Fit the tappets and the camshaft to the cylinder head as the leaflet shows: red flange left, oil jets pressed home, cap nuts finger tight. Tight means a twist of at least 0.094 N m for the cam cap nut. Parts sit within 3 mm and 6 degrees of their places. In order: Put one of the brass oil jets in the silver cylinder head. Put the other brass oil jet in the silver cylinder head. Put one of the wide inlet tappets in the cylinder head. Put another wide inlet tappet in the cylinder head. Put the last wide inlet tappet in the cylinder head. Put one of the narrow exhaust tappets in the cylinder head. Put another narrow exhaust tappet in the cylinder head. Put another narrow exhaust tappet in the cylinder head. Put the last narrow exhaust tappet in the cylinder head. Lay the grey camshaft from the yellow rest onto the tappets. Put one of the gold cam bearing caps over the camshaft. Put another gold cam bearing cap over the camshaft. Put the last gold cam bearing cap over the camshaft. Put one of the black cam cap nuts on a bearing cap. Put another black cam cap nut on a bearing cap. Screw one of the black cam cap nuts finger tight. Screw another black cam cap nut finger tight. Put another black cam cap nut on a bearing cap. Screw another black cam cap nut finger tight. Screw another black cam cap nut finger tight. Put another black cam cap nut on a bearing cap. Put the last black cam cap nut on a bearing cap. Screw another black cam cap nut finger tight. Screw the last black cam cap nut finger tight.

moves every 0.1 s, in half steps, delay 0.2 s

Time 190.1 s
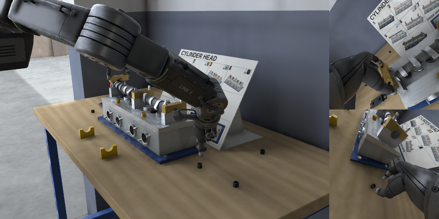C517 R521594463500600500497500600016t513519605i513560605m505536563r492533556l482533550e474512401 L451565576500600500416500446049t513502605i513420606m506462553r492464547l482465543e373502610

R500490502500460500500 L496520500
R498492502500464500500
R498494500500472500500 L498504500t501471499i502527500
R498496500500484500500 L498500502t500490501i500509501
L498498502t500501500i500499500
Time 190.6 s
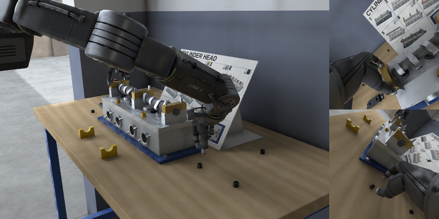C517 R521593463500600500467500594016t513519605i513560605m505536563r492533556l482533550e477514406 L451570576500600500416500446049t513502605i512420606m506462553r492464547l482465543e373505609

Lt500501500i500499500
Lt500501500i500499500
Lt500501500i500499500
Lt500503499i500496499m500500501r500501501l500500501
Lt500504499i501496499m500501505r500500503
L498494500m500500505r500501503l500502504
L498474500m500500505r500503504l501503504e500482502
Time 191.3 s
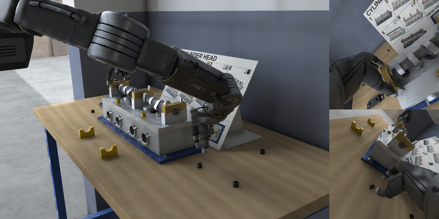C517 R521593463500600500463500593016t513519605i513560605m505536563r492533556l482533550e477514407 L451570576500600500416500446055t513506604i512415605m506462553r492464547l482465543e373505609

L496452500t499493501i500505501m500500505r500502506l501502506e493470505
L485448507t499487501i500511501e481472506
L474460516t499485501i500514501e469476507
L451490532t500487500i500511500
L427520548500502500500t500488500i500511500
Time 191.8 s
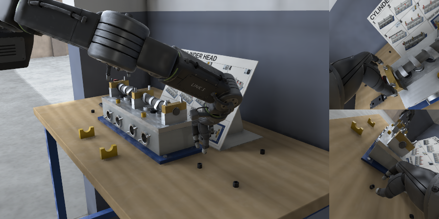C517 R521593463500600500463500593016t513519605i513560605m505536563r492533556l482533550e477514407 L451563576500600500416500446049t513503604i512419605m506463561r492467555l482468550e372502610

L412546558t500487500i500510500
L408560560t500494500i500508500
L408570560t501492499i501507499r500500499l500500499
L410576558500502500500t500501500i500503500r500499500l500499500
L417582555t500501500
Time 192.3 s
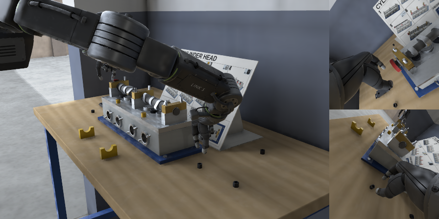C517 R521593463500600500463500593016t513519605i513560605m505536563r492533556l482533550e477514407 L436568587501600500416501446022t512484605i513436606m506463562r492467555l482468550e352502611

L425586548t501489498i501513497m500500499r500500499l500500499
L447582533t500498500i500501500m500500501r500501500l500501500
L468572519t501492498i501508498m499500500l500500499
L487546507t499504501i499494501m499500501r500500501l500500501e514508503
hold
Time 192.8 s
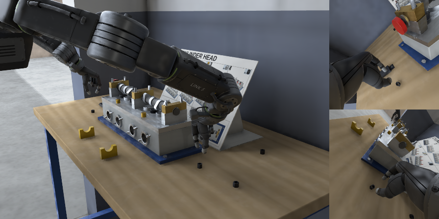C517 R521593463500600500463500593016t513519605i513560605m505536563r492533556l482533550e477515407 L418587598501600500415500447010t513477604i513446604m506463562r492466555l482467550e336506608

hold
hold
Lt500501500
R498502500 L498500500
R498518502 L498508500500492500500
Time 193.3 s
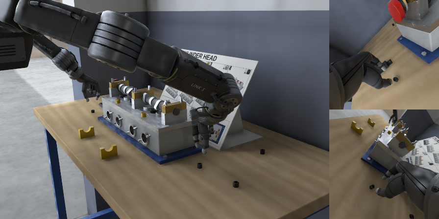C517 R521593463500600500463500593016t513519605i513560605m505536563r492533556l482533550e477514407 L417593599501600500415500447016t512480605i513441605m505463562r492466556l482467550e337507608

R496538504500502500500 L498518500500482500500
R496550504500504500500 L498522500500472500500
R496554504t500505500i500497500 L500522502500466500500
R496544502t500507500i500494500 L498520502500462502500
R498532500 L498522502500464502500
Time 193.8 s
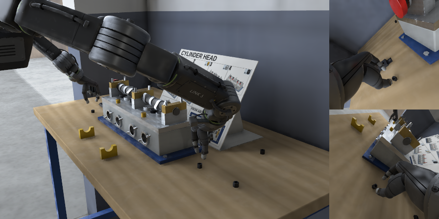C517 R521598464500600500464500593016t513519605i513560605m505536563r492533556l482533550e478518410 L417595600501600500420500439017t512481604i513441605m505463562r492466556l482467550e340508609

R498516498t500506500i501494500 L498528500500474500500
R498506500t500505500i501494500 L498534500502482500500t500497500i500502500
Rt500505500i501494500 L498534500t500495500i500504500
Rt500502500i500497500 L498528500t500495500i500504500
Rt500506498i500495498m500500499r500500499l500500499 L498518500t500496500i500504500
